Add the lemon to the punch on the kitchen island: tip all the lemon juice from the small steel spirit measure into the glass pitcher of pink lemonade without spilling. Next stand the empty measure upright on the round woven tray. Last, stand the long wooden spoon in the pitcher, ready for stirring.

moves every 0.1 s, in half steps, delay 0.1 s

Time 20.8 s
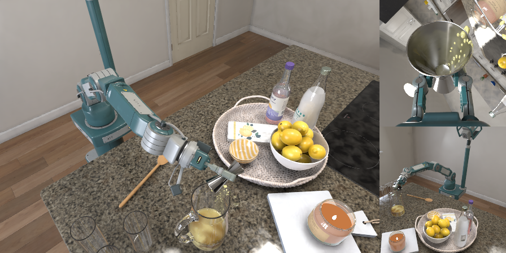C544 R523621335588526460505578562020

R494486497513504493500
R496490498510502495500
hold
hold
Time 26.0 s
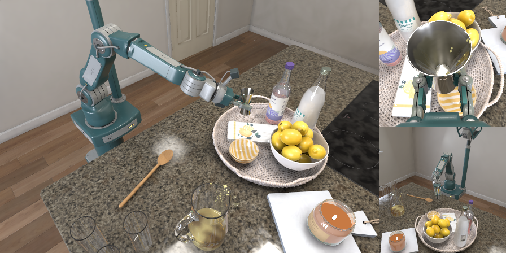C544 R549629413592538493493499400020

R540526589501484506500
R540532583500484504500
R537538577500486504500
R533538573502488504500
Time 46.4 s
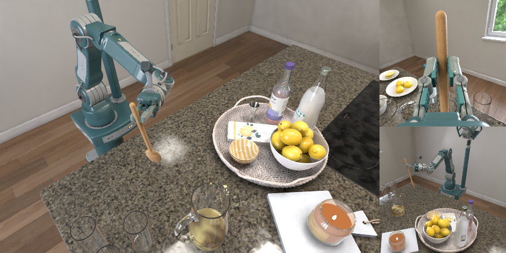C544 R469593358486477404401500514011

R538446503476488502500
R542452500476488502500
R546456496476488502500
R548458494478488502500
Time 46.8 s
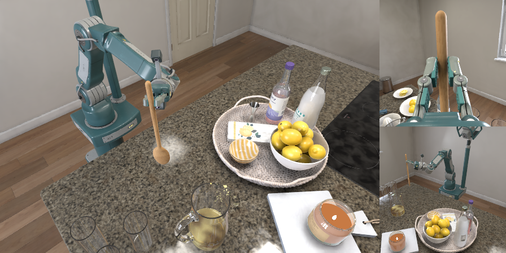C544 R479582358496460408400500505011

R549462490478488500500
R551466485480490500500
R553476481480492500500
R553480481482492500500
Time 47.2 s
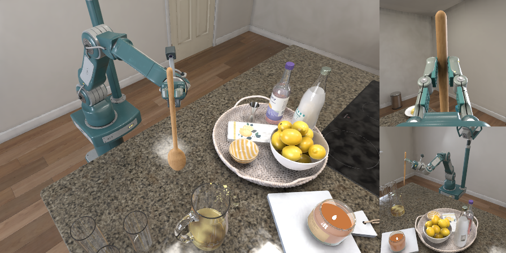C544 R491575356502447415400500497011

R550486479484494499500
R546490478488494501500
R540496478494496501500
R534498479
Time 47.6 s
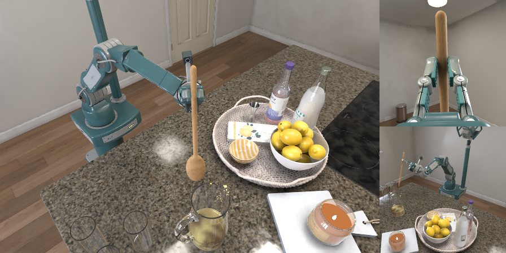C544 R502572351506438421400500493011

R526500482500498500500
R519502484
R511500489
R505500493
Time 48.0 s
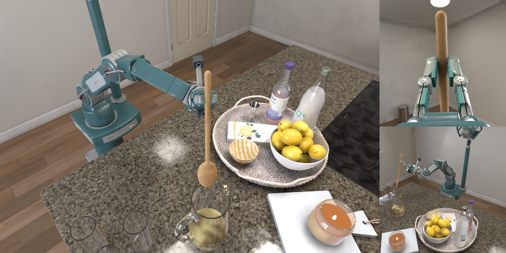C544 R508573347506438422400500492011

hold
hold
hold
hold
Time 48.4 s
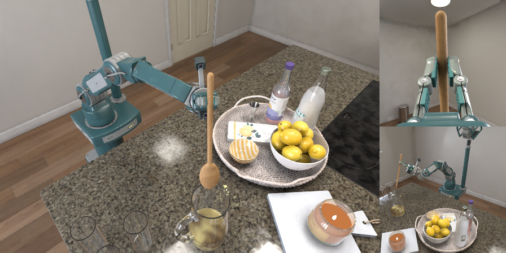C544 R509574347506438422400500492011

hold
R494494499
hold
hold
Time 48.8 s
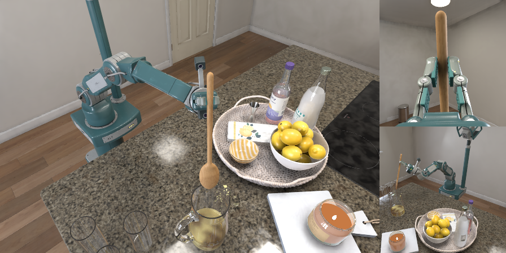C544 R509573346506438422400500492011

hold
R496500500
R496502500
R496506498498500500500
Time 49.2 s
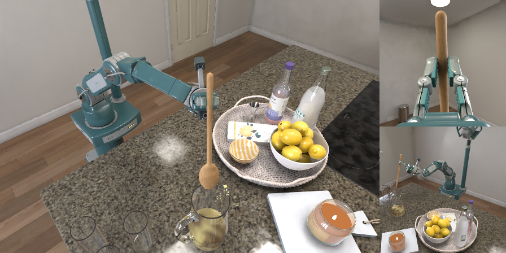C544 R509574346506438422400500492011

R496508498
R498516498
R498520498
R498526496
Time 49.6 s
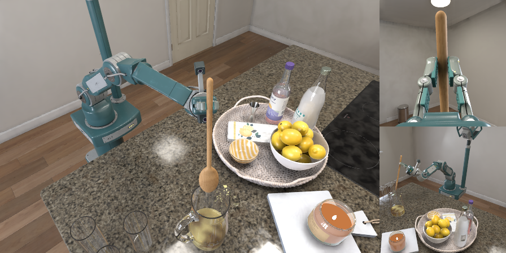C544 R509577346507438422400499492011

R498530496
R497536494
R497540494
R497544494
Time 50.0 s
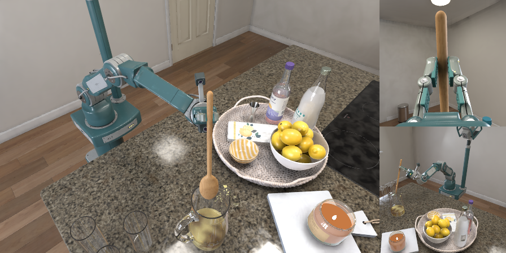C544 R509584345507438422400500492011

R498544496
R498546496
R498546496
R498550496
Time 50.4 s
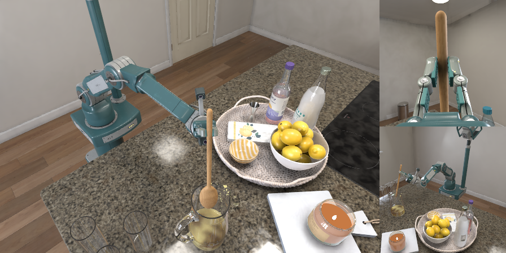C544 R509595344507438422400499492011

R498550496
R498550496
R499550494
R499550494
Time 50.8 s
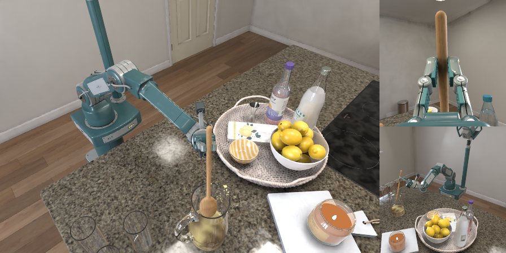C544 R510607343507438422400499492011

R497548494
R498548496
R498544498498500498500
R500542498
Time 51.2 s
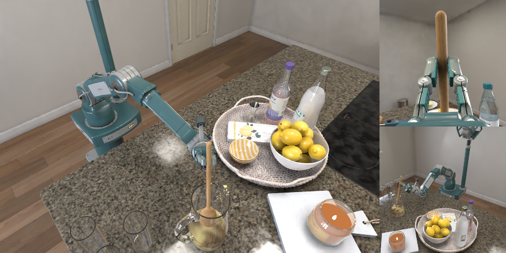C544 R510619342506437422400500492011

R500538496
R500534498
R498530500
R498528500
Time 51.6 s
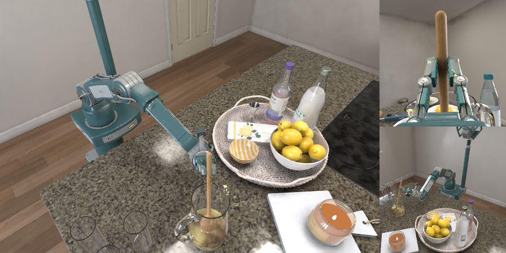C544 R511626342506437423400500492011

R498524498
R496516496
R496512498
R496508498
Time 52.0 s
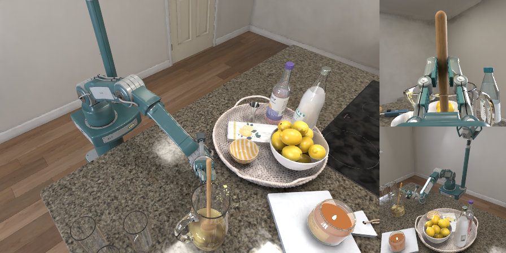C544 R510632341506437423400500492011

hold
R496500498
hold
hold
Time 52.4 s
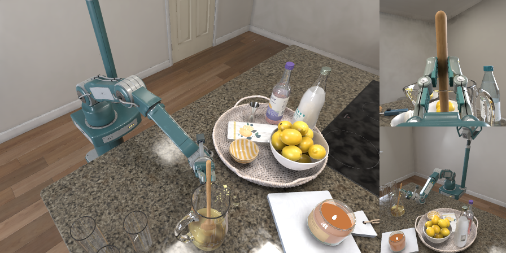C544 R510633341506437423400500492011

hold
hold
hold
hold
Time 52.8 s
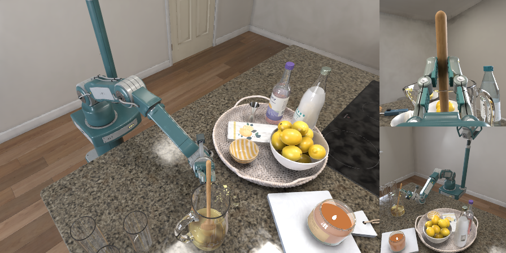C544 R510633341506437423400500492011

hold
R498500500500500500514
R498500500500500500508
hold
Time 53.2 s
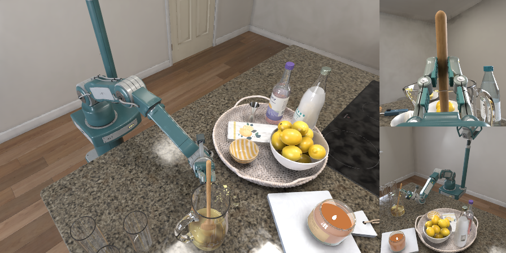C544 R511633341506437423400500492014

R496494500500500500500
R496494500500500500521
R496496500
hold
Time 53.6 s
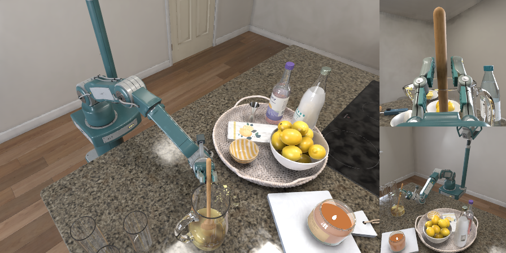C544 R511633341506437423400500492023

hold
hold
R496496504
R495496511
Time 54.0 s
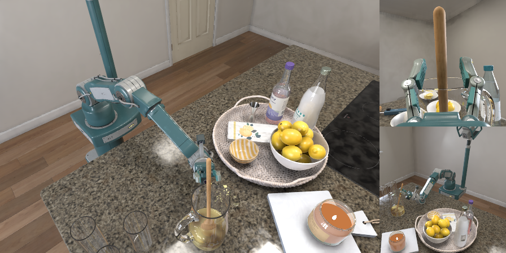C544 R511633341506437423400500492040

R494494519
R494494523
R493492529
R489490535
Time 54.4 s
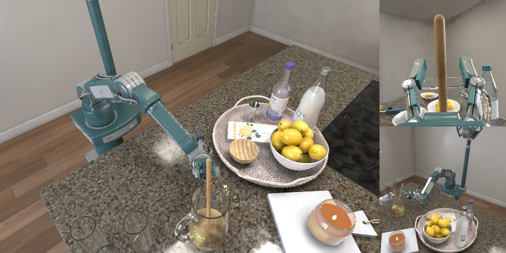C544 R510633345506437423400500492040

R486486541
R484480548502500500510
R482474548506500499500
R478472546508500501519
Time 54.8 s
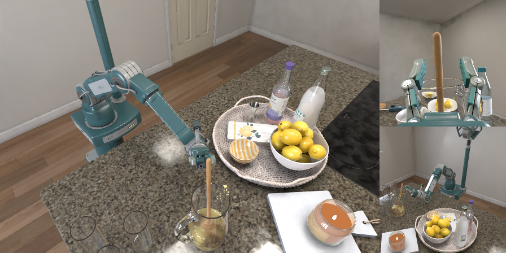C544 R507629356507439421400500492049

R476470546514502501500
R474468547518502500512
R472468541520500500500
R473468535518500500500
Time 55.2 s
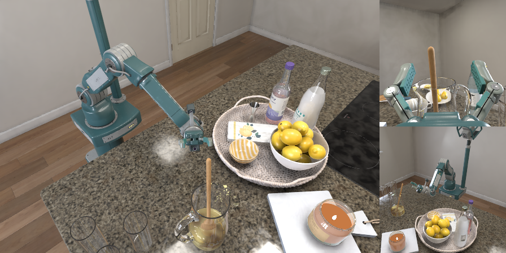C544 R502624364507447416400500492069

R474470528514500501500
R476472526512500501500
R480474522508500501500
R484476518504500500500
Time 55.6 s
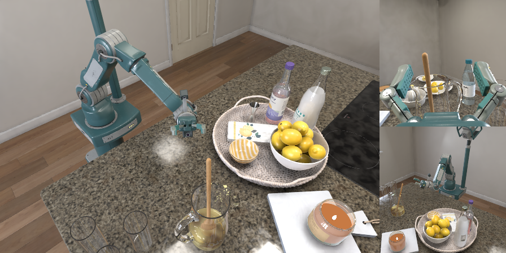C544 R498619371508456411400499492070

R487484511502502500500
R491488507
hold
hold
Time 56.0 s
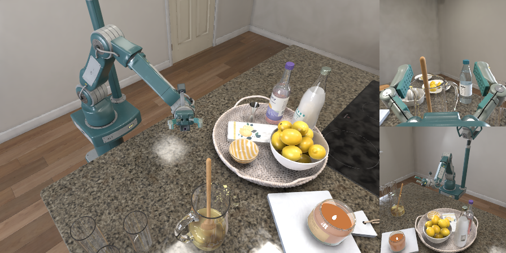C544 R496616373507457410400499492070

hold
hold
hold
hold
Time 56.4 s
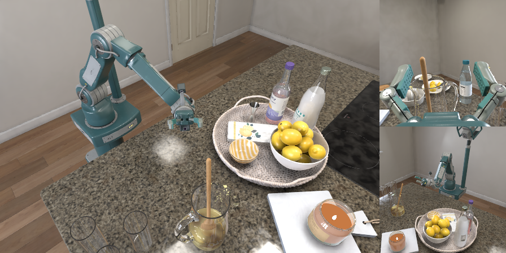C544 R496616373507457410400499492070

hold
hold
hold
hold
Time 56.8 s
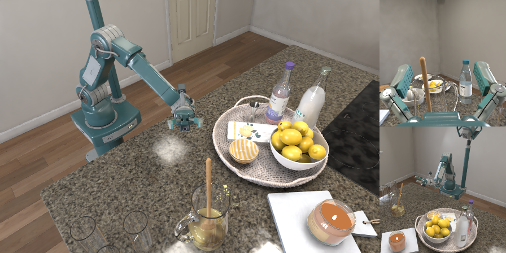C544 R496616373507457410400499492070

hold
hold
hold
hold
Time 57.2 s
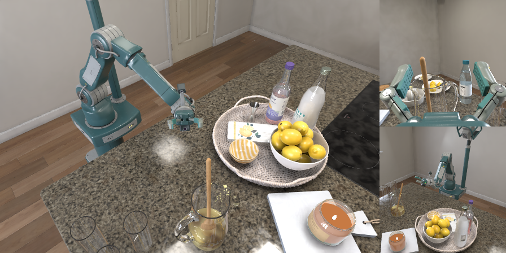C544 R496616373507457410400499492070

hold
hold
hold
hold
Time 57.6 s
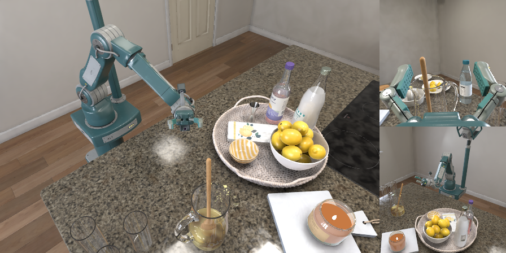C544 R496616373507457410400499492070

hold
hold
hold
hold
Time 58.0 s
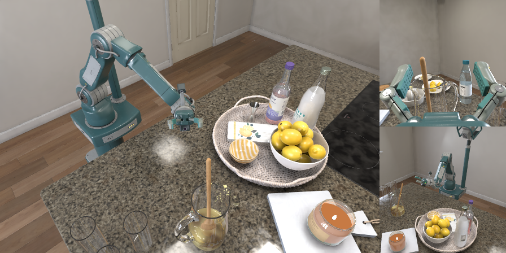C544 R496616373507457410400499492070

hold
hold
hold
hold
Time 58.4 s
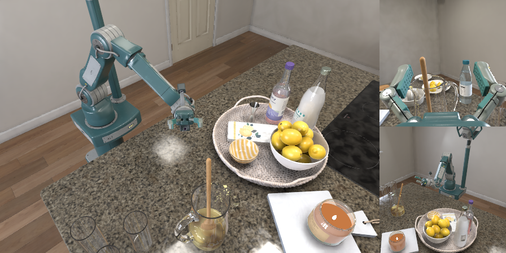C544 R496616373507457410400499492070

hold
hold
hold
hold
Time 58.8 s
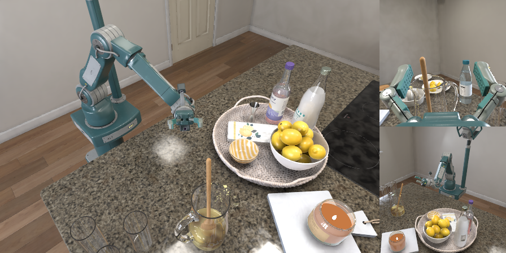C544 R496616373507457410400499492070

done
